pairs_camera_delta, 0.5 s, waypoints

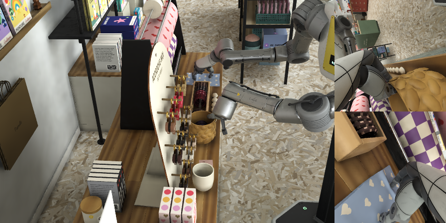R 182 -180 2238, 0 55 84, -100 8 -5, 46, tips 11 6 133, 15 89 135, 7 47 80, -11 44 71. L 191 17 1810, -55 18 81, -78 24 -58, 0, tips 17 -39 134, 18 -55 135, 7 -49 68, -12 -47 60. Camera 1140, -6 -82 -56

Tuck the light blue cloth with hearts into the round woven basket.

R: position x=+2 y=+5 z=+4 rotation rx=-0.3 ry=+0.3 rz=-0.1 grip=-46 thumb thumb_x=+6 thumb_y=+51 thumb_z=-11 index index_x=+7 index_y=-47 index_z=-12 middle middle_x=+0 middle_y=+0 middle_z=-5 ring ring_x=+0 ring_y=+0 ring_z=-5 | L: position x=+0 y=+0 z=+1 rotation rx=-0.1 ry=+0.0 rz=+0.0 grip=+1 thumb thumb_x=+0 thumb_y=-13 thumb_z=-4 index index_x=+1 index_y=+9 index_z=-3 middle middle_x=+0 middle_y=+0 middle_z=+0 ring ring_x=+0 ring_y=+0 ring_z=+0
